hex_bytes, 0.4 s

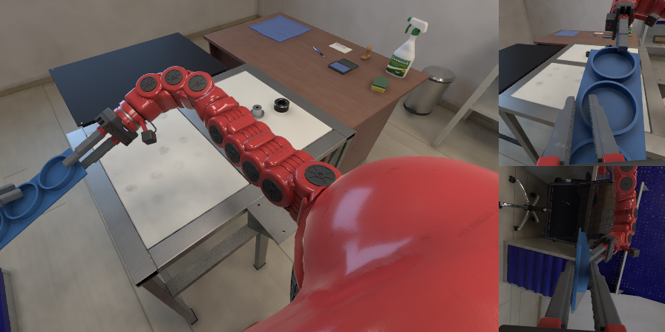R -377 409 340, -68 32 -66, -21 -95 -24, 20. L -507 437 287, 50 33 80, 86 -5 -51, 19. Camera 666, 0 77 64, 100 0 0

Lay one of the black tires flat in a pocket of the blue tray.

800800800800800800FFF7FB802800800800800FFA
